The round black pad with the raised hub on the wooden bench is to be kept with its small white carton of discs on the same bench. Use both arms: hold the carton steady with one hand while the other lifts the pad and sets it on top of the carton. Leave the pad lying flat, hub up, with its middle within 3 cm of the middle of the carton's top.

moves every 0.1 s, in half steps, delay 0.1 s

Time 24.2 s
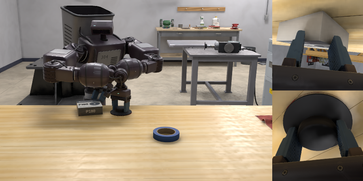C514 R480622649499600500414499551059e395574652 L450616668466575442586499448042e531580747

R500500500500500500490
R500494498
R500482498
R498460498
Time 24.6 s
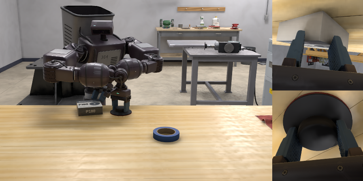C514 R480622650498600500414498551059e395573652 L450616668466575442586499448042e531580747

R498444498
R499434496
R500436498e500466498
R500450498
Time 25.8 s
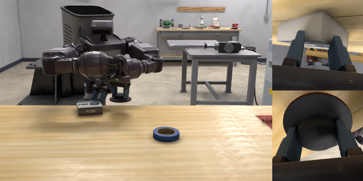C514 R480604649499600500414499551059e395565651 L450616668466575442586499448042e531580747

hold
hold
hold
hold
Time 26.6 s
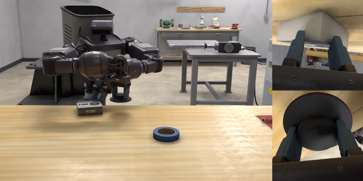C514 R480604649499600500414499551059e395565651 L450616668466575442586499448042e531580747

R471500490
R443500482
R421502477
R402500473
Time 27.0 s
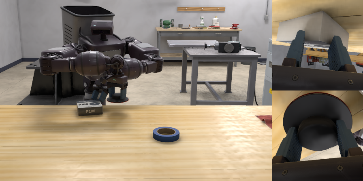C514 R474604648499600500414499551059e389564652 L450616668466575442586499448042e531580747

R393498471
R387498473
R388502479
R399504505
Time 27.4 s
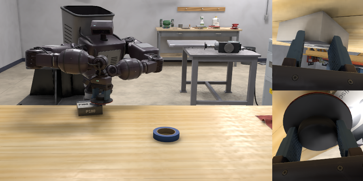C514 R453604642499600500414499551059e369556658 L450616668466575442586499448042e531580747

R417508531
R453520546
R486530544
R503532530
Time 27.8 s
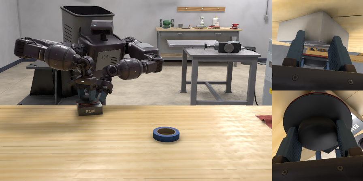C514 R436606647499600500414499551059e356545667 L450616668467575442586499448042e531580747

R504526516
R501514506
hold
L500508498502500500497
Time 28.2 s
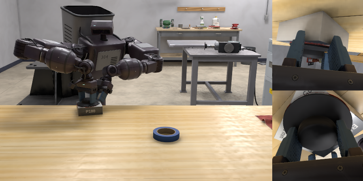C514 R437611651499600500414499551059e355546666 L450616668466575442586499448041e531580747

L500508498502500500496
L500508498502500498509
hold
hold
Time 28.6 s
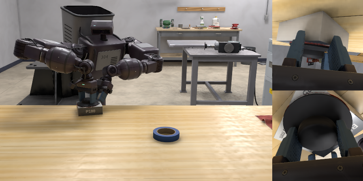C514 R437611651499600500414499550059e356546666 L450616668467575443586499448041e531580747

L499508496502500500509
R502504500
hold
hold
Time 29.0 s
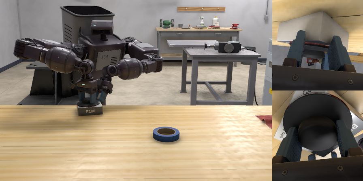C514 R437611651498600500414499550059e356546666 L450616668467575443586498448041e531580747

hold
hold
hold
hold
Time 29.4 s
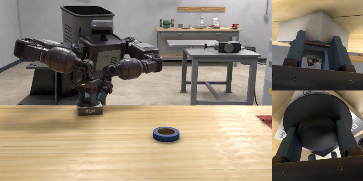C514 R437611651498600500414499550059e356546666 L450616668467575443586498448041e531580747

R502504500500500500524
hold
hold
hold
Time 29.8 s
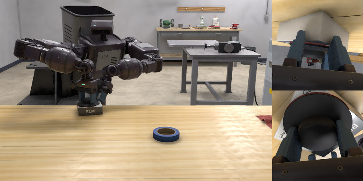C514 R437611651499600500414499550063e356546666 L450616668467575443586498448041e531580747

hold
hold
L499508496502498500514
L499508496502498500511
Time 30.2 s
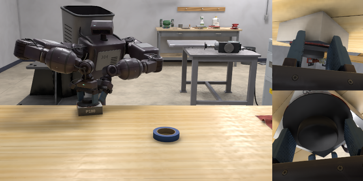C514 R437611651498600500414499550083e356547666 L450616668467575443586498448041e531580747

hold
L499508496500500500500
hold
hold
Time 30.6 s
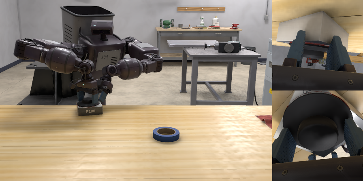C514 R437611651498600500414499550083e356547666 L450616668467575443586499449041e531580747

hold
hold
R500500500500500500507 L500500500500500500531
R500490500 L504494507
